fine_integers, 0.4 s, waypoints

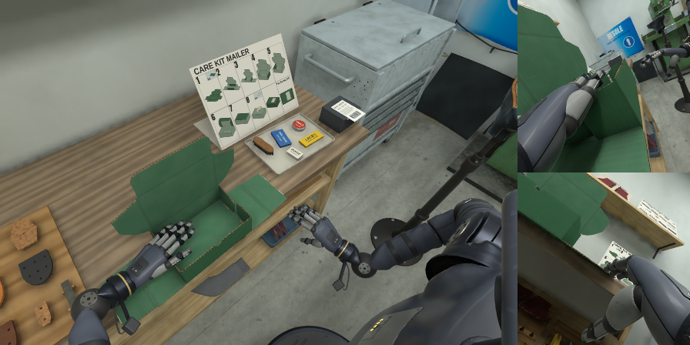R 404 -231 774, 84 12 -53, 52 8 85, 96, tips 15 -12 123, 21 106 124, 4 106 125, -13 107 122, -28 105 102. L 542 113 833, -5 -61 -79, -21 78 -59, 30, tips 56 -104 74, 27 -143 97, 4 -153 102, -17 -145 98, -40 -123 85. Base. Camera 205 178 1578, 44 -46 -78, -69 -72 4
40388,-23118,77404,15029,17364,9669,9600,1465,-1218,12272,2110,10590,12384,387,10599,12537,-1277,10703,12174,-2790,10452,10211,54164,11266,83270,2857,-28547,9586,2951,5641,-10366,7436,2683,-14343,9692,410,-15289,10238,-1738,-14484,9770,-3994,-12274,8534,0,0,0

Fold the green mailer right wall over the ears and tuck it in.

41317,-23329,76475,15050,17486,9716,9600,1470,-1234,12267,2105,10596,12380,394,10547,12530,-1270,10698,12178,-2766,10386,10291,54051,11302,81273,3107,-27995,9383,3066,5618,-10322,7563,2690,-14346,9687,403,-15303,10223,-1743,-14497,9754,-4187,-11875,8834,-6,0,0
